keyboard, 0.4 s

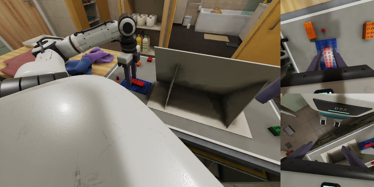R 208 99 32, 0 100 0, -58 0 82, 128. L -48 373 429, 0 100 0, 42 0 91, 48. Base. Head 54 49. Camera 416, 0 75 66, 100 0 0

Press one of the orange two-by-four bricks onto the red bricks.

L> d2 r36 w32
